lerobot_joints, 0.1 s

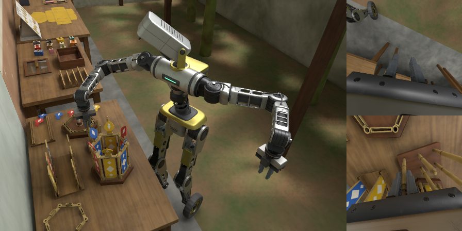R joints 44 63 -52 100 70 -90 -33, 422 -350 171, 0 0 -100, -89 45 0, 11. L joints 81 113 -73 94 94 -98 -33, 219 612 342, 0 0 -100, 26 97 0, 27. Torso joints 474. Base. Camera 1058 740 1233, -62 -46 -63, -63 77 5
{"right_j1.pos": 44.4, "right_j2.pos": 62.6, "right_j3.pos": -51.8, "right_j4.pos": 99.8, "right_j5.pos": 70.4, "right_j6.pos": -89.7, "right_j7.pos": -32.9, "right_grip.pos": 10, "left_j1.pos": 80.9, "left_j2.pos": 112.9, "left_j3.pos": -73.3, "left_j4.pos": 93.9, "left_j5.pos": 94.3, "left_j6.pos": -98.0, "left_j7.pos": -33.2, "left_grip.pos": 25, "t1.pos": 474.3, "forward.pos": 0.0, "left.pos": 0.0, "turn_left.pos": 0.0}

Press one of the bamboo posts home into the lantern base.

{"right_j1.pos": 47.1, "right_j2.pos": 63.4, "right_j3.pos": -50.2, "right_j4.pos": 101.5, "right_j5.pos": 72.7, "right_j6.pos": -93.8, "right_j7.pos": -32.3, "right_grip.pos": 0, "left_j1.pos": 80.9, "left_j2.pos": 112.9, "left_j3.pos": -73.3, "left_j4.pos": 93.9, "left_j5.pos": 94.3, "left_j6.pos": -98.0, "left_j7.pos": -33.2, "left_grip.pos": 25, "t1.pos": 474.3, "forward.pos": 0.0, "left.pos": 0.0, "turn_left.pos": 0.0}
